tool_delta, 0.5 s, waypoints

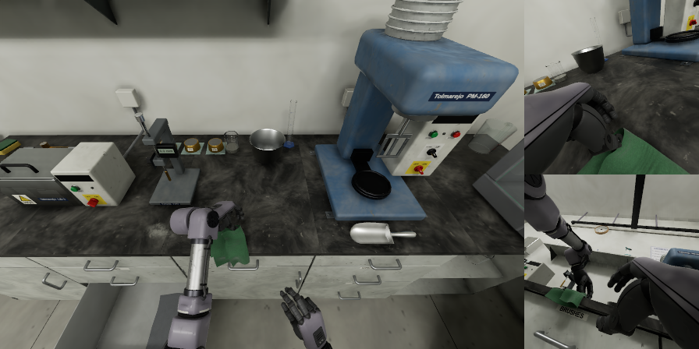R 70 705 155, -57 22 79, 0 -96 26, 55, tips 15 12 124, 24 81 125, 5 82 125, -11 40 66, -27 38 59. L -89 660 396, 40 92 -1, -28 11 -96, 28, tips 15 -25 124, 22 -68 125, 5 -68 125, -11 -40 66, -27 -38 60. Base. Head 0 46. Camera 1505, 0 72 70, 100 0 0

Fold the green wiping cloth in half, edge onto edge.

R500501500500501500501t500500500i500500500r500500500l500500500 L507499459519505500501t500500500i500499500m500500500r500500500l500500500 B500500500
